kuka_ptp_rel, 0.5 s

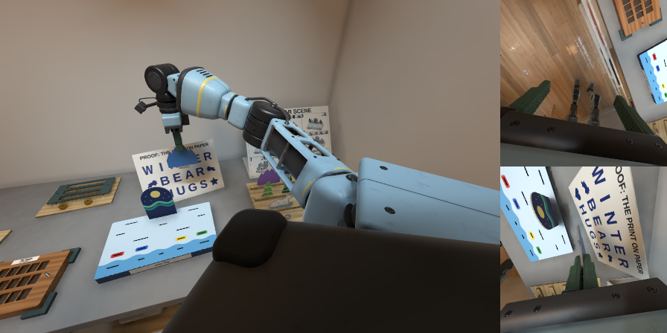R joints 113 50 -74 59 82 -107 -35, 576 -474 237, 0 1 -100, 69 -73 -1, 2. L joints 120 24 -69 87 -82 115 -114, 493 125 331, 0 0 -100, 0 -100 0, 110. Torso joints 461. Base. Head -63 34. Camera 119 -79 537, 37 -74 -56, -89 -45 0

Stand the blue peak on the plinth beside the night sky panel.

R: PTP_REL {A1 1.08, A2 -15.22, A3 -0.47, A4 -9.10, A5 -0.98, A6 1.28, A7 5.74}
R: GRIP(0.0)
L: PTP_REL {A1 0.08, A2 -0.01, A3 0.04, A4 0.02, A5 0.03, A6 0.05, A7 0.05}
